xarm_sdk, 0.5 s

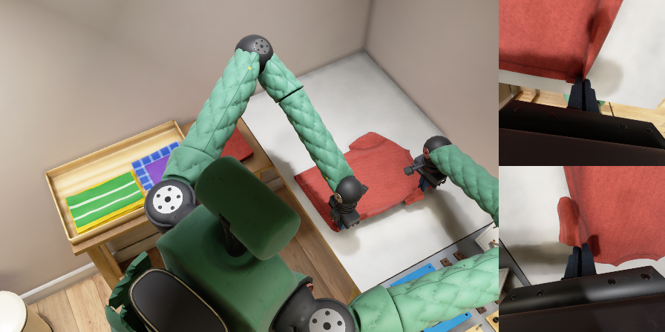R 822 -139 71, -1 -2 -100, 30 95 -2, 3. L 531 -9 48, -1 -1 -100, -35 -94 1, 3. Base. Camera -273 -394 1620, 41 41 -82, 67 -74 -4
right.set_servo_cartesian([822.1, -138.9, 71.4, -178.9, -0.2, 162.5])
right.set_gripper_position(27)
left.set_servo_cartesian([530.6, -9.4, 48.1, 179.2, 0.4, -20.4])
left.set_gripper_position(21)
base.move(0.0, 0.0, 0.0)

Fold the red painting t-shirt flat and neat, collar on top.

right.set_servo_cartesian([834.9, -103.1, 83.2, -174.4, 0.0, 161.0])
right.set_gripper_position(0)
left.set_servo_cartesian([537.0, 9.1, 54.8, 174.4, 0.3, -20.4])
left.set_gripper_position(0)
base.move(0.0, 0.1, 0.0)
